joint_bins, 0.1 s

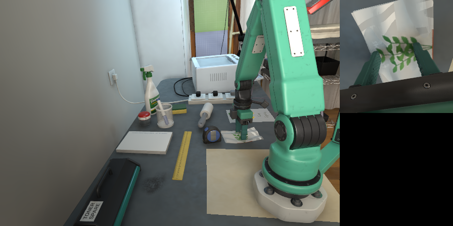R joints 31 22 131 27 93, 285 -174 13, 0 0 -100, -83 56 0, 57. Camera -189 483 490, 76 -50 -42, -58 -81 -9

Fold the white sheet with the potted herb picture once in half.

127 118 127 139 129 132
